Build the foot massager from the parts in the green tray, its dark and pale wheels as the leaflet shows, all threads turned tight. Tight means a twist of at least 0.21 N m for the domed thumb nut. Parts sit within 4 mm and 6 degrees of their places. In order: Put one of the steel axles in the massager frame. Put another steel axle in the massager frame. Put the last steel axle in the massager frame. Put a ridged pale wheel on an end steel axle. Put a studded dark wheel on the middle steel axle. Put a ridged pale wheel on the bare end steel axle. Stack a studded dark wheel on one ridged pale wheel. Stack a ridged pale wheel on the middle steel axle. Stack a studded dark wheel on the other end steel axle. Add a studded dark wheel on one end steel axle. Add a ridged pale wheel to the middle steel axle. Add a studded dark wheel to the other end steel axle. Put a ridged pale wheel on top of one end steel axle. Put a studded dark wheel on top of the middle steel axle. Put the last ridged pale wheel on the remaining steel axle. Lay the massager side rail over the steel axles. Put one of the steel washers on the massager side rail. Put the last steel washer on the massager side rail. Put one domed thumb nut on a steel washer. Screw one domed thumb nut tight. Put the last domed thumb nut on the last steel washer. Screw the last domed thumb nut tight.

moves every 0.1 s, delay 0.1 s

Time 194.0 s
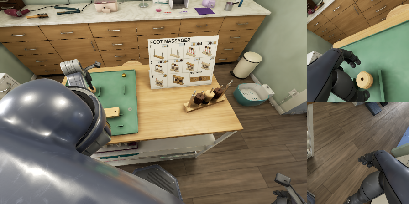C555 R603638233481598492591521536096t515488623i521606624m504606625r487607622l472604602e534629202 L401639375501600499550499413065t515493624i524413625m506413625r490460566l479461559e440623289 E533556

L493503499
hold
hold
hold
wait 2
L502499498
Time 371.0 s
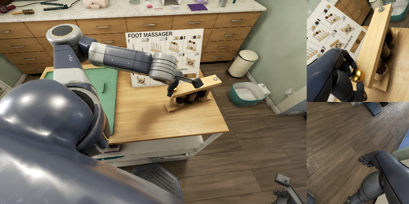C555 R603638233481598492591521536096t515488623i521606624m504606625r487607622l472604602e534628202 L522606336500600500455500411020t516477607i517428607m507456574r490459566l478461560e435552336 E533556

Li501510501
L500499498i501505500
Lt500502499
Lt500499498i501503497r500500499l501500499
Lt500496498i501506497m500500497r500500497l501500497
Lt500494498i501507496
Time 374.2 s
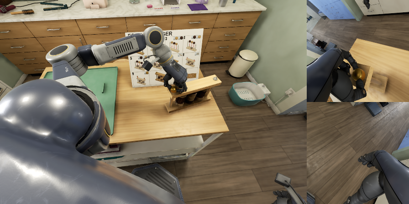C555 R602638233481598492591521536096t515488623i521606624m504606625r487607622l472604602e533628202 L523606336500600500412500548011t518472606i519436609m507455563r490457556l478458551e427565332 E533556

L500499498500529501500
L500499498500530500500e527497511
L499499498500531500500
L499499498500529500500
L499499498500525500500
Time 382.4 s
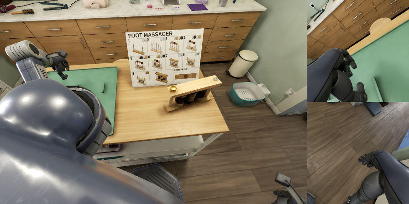C555 R603637234481598492591521536096t515488623i521606624m504606625r487607622l472604602e534629202 L381616371500600500526500403022t516479606i517427608m507457574r490460566l478460559e413607289 E533556

L473507500500481500500
L473506499500481501500t500501500
L472505499501482501500
L473506499501482501500
L473507499500482501500
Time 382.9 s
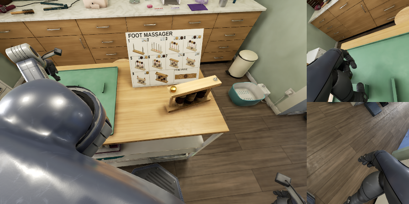C555 R603637233481598492591521536096t515488623i521606624m504606625r487607622l472604602e534629202 L367619371501600500555500417022t516480606i517427608m507457574r490460566l478460559e415607293 E533556

L473508500500482501500
L474509500500482501500
L474509499500482501500
L474510499500482500500
L475511499501482500500i500499500
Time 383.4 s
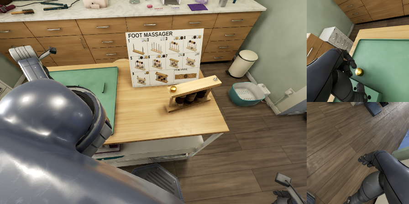C555 R603637233481598492591521536096t515488623i521606624m504606625r487607622l472604602e534629202 L350625372500600500583500444023t516480606i517427608m507457574r490460566l478460559e414603297 E533556

L477512499501482501500
L479512499500484501500
L484509499500488501500
L490506498500492501500
L496503498500496501500
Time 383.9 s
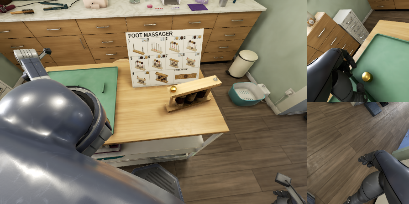C555 R603637233481598492591521536096t515488623i521606624m504606625r487607622l472604602e534629202 L339632372500600500595500469023t516480606i517426608m507457574r490460566l478460559e412597302 E533556

hold
hold
hold
L500504500t500499500i500501500
L501510501
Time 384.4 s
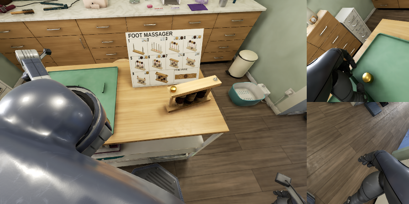C555 R603637233481598492591521536096t515488623i521606624m504606625r487607622l472604602e534629202 L338633371499600500596501471023t516480606i517426608m507457574r490460566l478460559e412596303 E533556

L501515501t500497500i500503499m500500499r500500499
L501518501t500499500i500501500m499500500r500500499
L501516500t500498499i500503499m500500499
L500512499t501500500i500500501m500500501r500500501
L500506498t500500501r500500501
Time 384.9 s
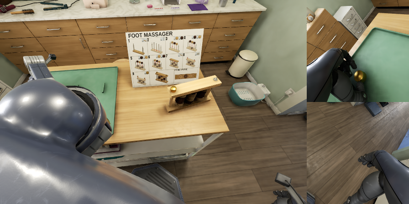C555 R603637233481598492591521536096t515488623i521606624m504606625r487607622l472604602e534629202 L338642372499600500596500471019t517477606i517429607m506457574r490460566l478460559e413597303 E533556

Lt500501501
hold
Lt500496500i501505500
Lt500495500m500500499
Li501506500
L501499499i500506500
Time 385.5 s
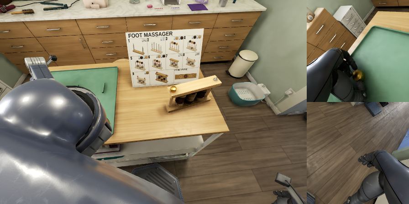C555 R603637233481598492591521536096t515488623i521606624m504606625r487607622l472604602e534629202 L338643372499600500596501471015t517475607i517432608m506457575r490460566l478460559e413598303 E533556

Lt500501499i500502499r500500499
Lt500498498i500504497m500500498r500500498l501500499
Lt500495497i501505496m500500497r500500497l501500497
L500499499t500494498i501505497m500500497r500500497
Lt500493498i501507498m500500497r500500497
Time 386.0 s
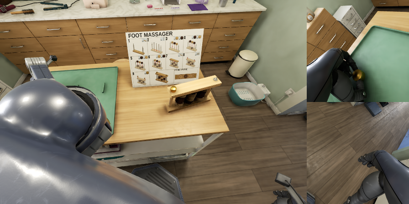C555 R603637233481598492591521536096t515488623i521606624m504606625r487607622l472604602e534629202 L338643372499600500596500471012t517474606i518435607m506456572r490460565l479460558e413598303 E533556

Lm500500497r500500497l500500498
Lt501494498m500500497r500500497l500500498
Lm500500497r500500497l500500498
Lm500500497r500500497l500499498
L500498499
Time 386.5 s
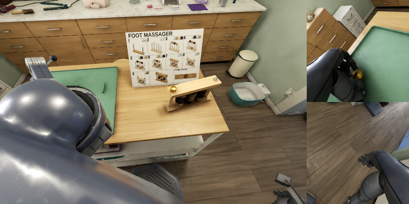C555 R603637233481598492591521536096t515488623i521606624m504606625r487607622l472604602e534629202 L338643372499600500596501471012t517473606i517435608m506456568r490460560l479460554e413598303 E533556

L500493499m500500497r500499498l500499498
L502486499
L509476499500503500500
L519469499500507499500i501508497m500499499r499499499l500499499e500506492
L531470500500512500500e503512488
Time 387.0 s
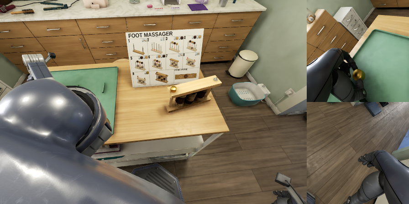C555 R603637233481598492591521536096t515488623i521606624m504606625r487607622l472604602e534629202 L340637373499600500595501470012t518472606i517435608m507456564r490459557l478459552e413598303 E533556

L541474501500516500500
L547479500500518499500r500499499
L550483500500519499500
L551487500500518499500
L552489499500518499500
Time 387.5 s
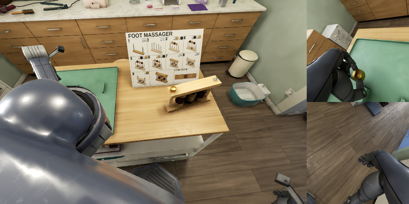C555 R603638233481598492591521536096t515488623i521606624m504606625r487607622l472604602e534629202 L362624373499600500582501443012t518473607i517435608m507455563r490458556l478458551e418607296 E533556

L552490499500519500500
L552490499499519500500e509510493
L552491498499518499500e507508495
L552492498500518499500e509508496
L553493499500518499500e510507498
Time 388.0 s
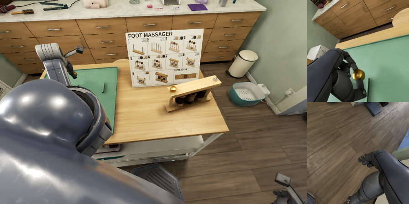C555 R603638233481598492591521536096t515488623i521606624m504606625r487607622l472604602e534629202 L388619374499600500561501421012t518473607i517435608m506455563r490458556l478458551e424614292 E533556

L553493498500518499500e509506499
L553493497500519499500
L552492497500519500500
L552493497499518500500
L552493496499518499500
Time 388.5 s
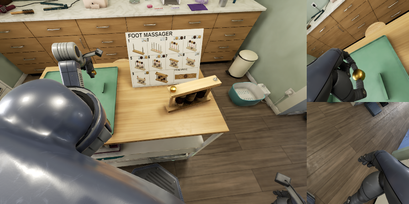C555 R603637234481598492591521536096t515488623i521606624m504606625r487607622l472604602e534629202 L420615373499600501526501404012t518473607i517435608m506455563r490458556l478458551e429618292 E533556

L552493495500518499500
L552493495500518499500e504499506
L551494496500518500500
L551494496500517500500
L552494496500518499500
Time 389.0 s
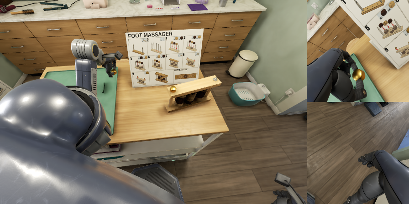C555 R603638234481598492591521536096t515488623i521606624m504606625r487607622l472604602e534629202 L449612371499600500492500400012t518473607i517435608m506455563r490458556l478458551e433618296 E533556

L552494497500517499500
L551494498500511500500
L551495499e511493519
L551495500e513492520
L552495500500498499500e518492522
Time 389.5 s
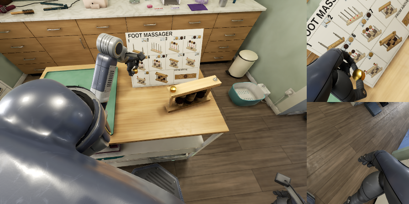C555 R603638233481598492591521536096t515488623i521606624m504606625r487607622l472604602e534629202 L478609371499600500469500405012t518473607i517435608m507455563r490458556l478458551e438615305 E533556

L552495499500497499500e521490523
L551494498501497499500e523489523
L551493497501497500500t499495498i502508496r500499500
L551492496500497500500
L551491494500497499500
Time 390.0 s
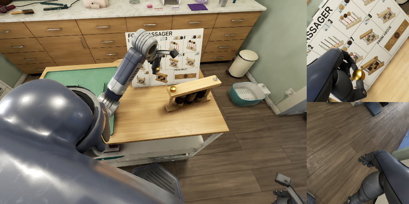C555 R603637233481598492591521536096t515488623i521606624m504606625r487607622l472604602e534629202 L504607371500600500473500404012t518473607i517435608m506455563r490458556l478458551e450609318 E533556

L550491492500497499500
L550490490501497500500
L550490489501498500500e536480512
L549490487500498500500e537480509
L548490485500497499500e539481505
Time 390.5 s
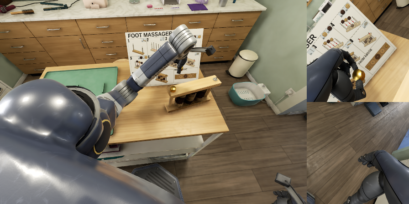C555 R602638233481598492591521536096t515488623i521606624m504606625r487607622l472604602e533628202 L535602367500600500479500402012t516472607i518435608m506455563r490457556l478458551e470600327 E533556

L548491482500497499500e540482501
L547493481500497500500e539482497
L543496481501498500500
L538499482501498499500
L527501486
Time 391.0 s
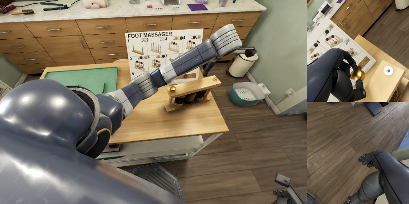C555 R602638233481598492591521536096t515488623i521606624m504606625r487607622l472604602e533628202 L562599358499600500484500401012t516472607i518435608m506455563r490457556l478458551e492590327 E533556

L516500492500499500500
L506499496
L501499499500500499500
hold
Lt502495498
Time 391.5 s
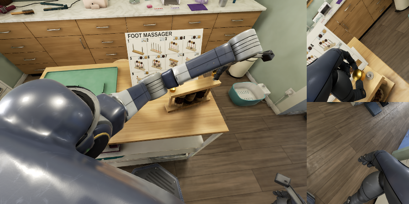C555 R602638233481598492591521536096t515488623i521606624m504606625r487607622l472604602e533628202 L570599354499600500486500401012t516472607i518435608m507455563r490457556l478458551e499587324 E533556

L498499499
hold
L501500499
L506502498
L508504497
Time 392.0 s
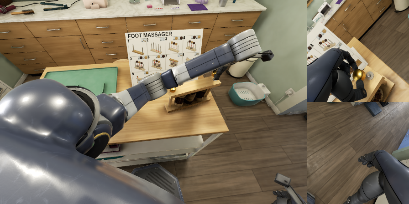C555 R602638233481598492591521536096t515488623i521606624m504606625r487607622l472604602e533628202 L571599354500600500486500401012t518473607i518435608m507455563r490457556l478458551e499587324 E533556

L506505497
L504505498
L501505499
L499506500
L498506500
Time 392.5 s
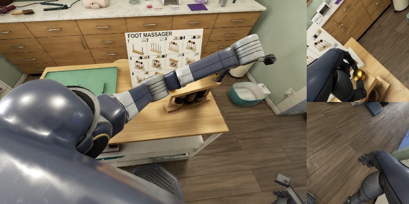C555 R602638233481598492591521536096t515488623i521606624m504606625r487607622l472604602e533628202 L574602353500600500486500401012t518473607i518435608m507455563r490457556l478458551e500588323 E533556

L498505499
hold
hold
hold
hold
L499499499500508500500
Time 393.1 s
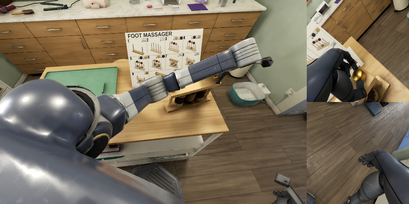C555 R602638233481598492591521536096t515488623i521606624m504606625r487607622l472604602e533628202 L574604353500600500486500401012t518473607i518435608m506455563r490457556l478458551e500589322 E533556

L500499499500518500500
L500499500500531500500e478506510
L500499500500543500500
L500500500500548500500
L500500500500549499500
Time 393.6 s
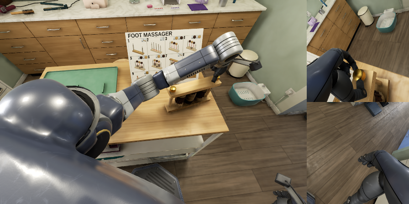C555 R602637233481598492591521536096t515488623i521606624m504606625r487607622l472604602e533628202 L574604353499600500436499423012t518473607i518435608m507455563r490457556l478458551e491591326 E533556

L499500499500550499500
L499500499500550500500
L500500499500549500500
L499500499499549500500
L499499498499548500500
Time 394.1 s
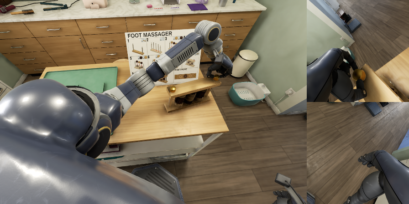C555 R602637233481598492591521536096t515488623i521606624m504606625r487607622l472604602e533628202 L575604354499600500400499507012t518472606i518434608m507455563r490457556l478458551e486589329 E533556

L499500498500545500500
L499499498500538499500
L498499498500528500500t500496498i501507497
L498499498500516500500t500498499i500503499
Lt500501500i500499500
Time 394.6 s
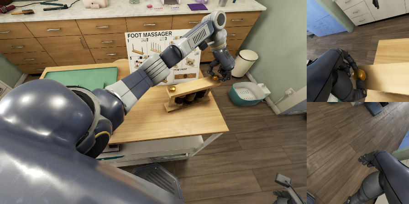C555 R602638233481598492591521536096t515488623i521606624m504606625r487607622l472604602e533628202 L575604353500600500428500569012t518472606i518434608m506455563r490457556l478458551e499572329 E533556

Lt500502500i500498500
Lt500504501i500497500
Lt500505501i500497499
Lt500503500i500497500
L499500500m500501503r500501502l500501502
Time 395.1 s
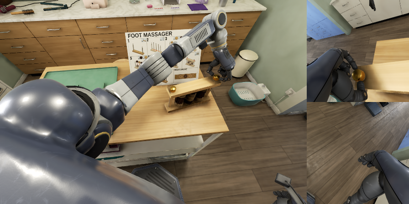C555 R602637233481598492591521536096t515488623i521606624m504606625r487607622l472604602e533628202 L575604353500600500430500571018t518476607i518431608m507455563r490457556l478458551e501570329 E533556

Lt499500499i499499500m500500506r500503504
L499500499500494500500m500500506r500502506l501502505
L499501499500486500500m500500506r500501503l500501504
L498501499500474500500m500501505r500500502l500500503e475527505
L498500500500462500500m500501504r500500502l500500503
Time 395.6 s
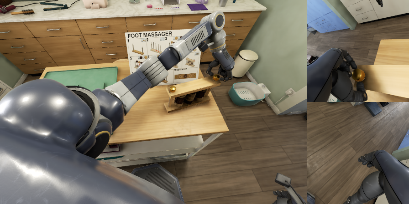C555 R602638233481598492591521536096t515488623i521606624m504606625r487607622l472604602e533628202 L575605354500600500419500559020t517477606i517429608m506456571r490460562l478460556e498574330 E533556

L497499499500455500500
L498499499500451500500r500500502
L499499498500449499500r500500502
L499499498500448499500r500500502
L499499498500447500500r500500502l501501501e505505495
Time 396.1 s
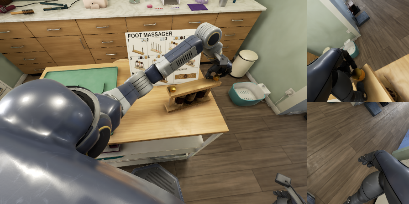C555 R602637233481598492591521536096t515488623i521606624m504606625r487607622l472604602e533628202 L574605354500600500404500473019t517477606i517429608m506457574r490460565l478460559e485590329 E533556

L499499498500447500500
L499499499500447500500
L499500498500447501500
L499500497500447501500
L500499497500447501500e541479485
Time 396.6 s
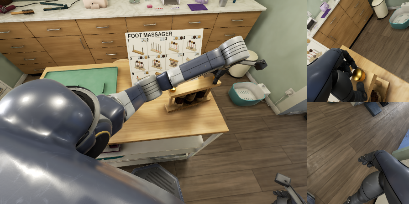C555 R602638233481598492591521536096t515488623i521606624m504606625r487607622l472604602e533628202 L574605353501600500472500404019t517477606i517429608m506457574r490460566l479461560e494591325 E533556

L499499498500453501500
L499499498500465501500
L499499498500478501500
L498499498
L498499499500498500500
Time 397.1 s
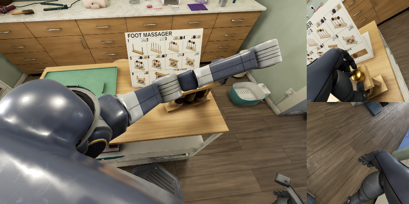C555 R602638233481598492591521536096t515488623i521606624m504606625r487607622l472604602e533628202 L574605353500600500537500407019t517477606i517429608m506457574r490460566l479461560e511582317 E533556

hold
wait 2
Lt500497500i500503500
Lt500495500i500505500
hold
Li501505500
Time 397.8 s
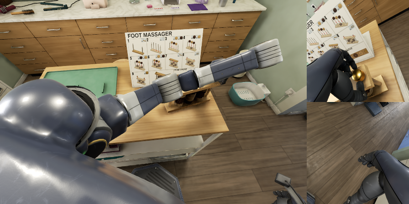C555 R602638233481598492591521536096t515488623i521606624m504606625r487607622l472604602e533628202 L574605353500600500538500408016t517475606i517431608m506457574r490460566l479461560e512581317 E533556

Lt500503500i501505500
Lt500501499i500501499
Lt500498499i500503498m500500498r500500498l500500498
Lt501494498i501505497m500500497r500500497
L499499499500501500500m500500497l501500497
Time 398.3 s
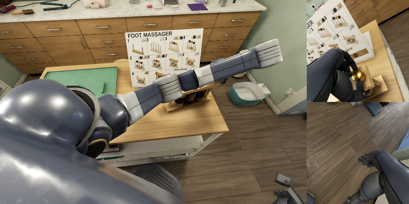C555 R602638233481598492591521536096t515488623i521606624m504606625r487607622l472604602e533628202 L574605353500600500538500408013t517474606i518435607m507457573r490460565l479461559e512581317 E533556

L499499499500507500500t500494498i501508497m500500497r500500497
L499499500500516500500t500494498m500500497r500500497l501499497
L499500501500531500500m500500497r500500497
L499500501500545500500m500500497r500500497l500500498e464517518
L499499501500551500500m500500497r500500497l500500498
